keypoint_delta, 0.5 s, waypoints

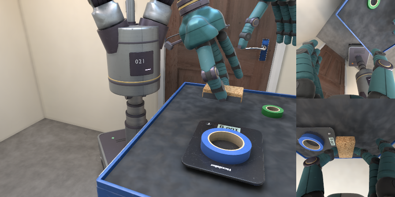R 218 228 616, 38 91 -17, 41 0 91, 56, tips 0 -44 231, 37 124 232, 0 41 234, -37 125 232. L 472 134 897, 0 100 0, -93 0 -36, 202, tips 0 120 232, 37 -117 234, 0 -117 234, -37 -117 234. Camera 1299, -1 39 92, 100 1 0

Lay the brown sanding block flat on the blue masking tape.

R461496356508498512496499484t500512497i500500500m500480495r500500500 L500500500499500499499500500
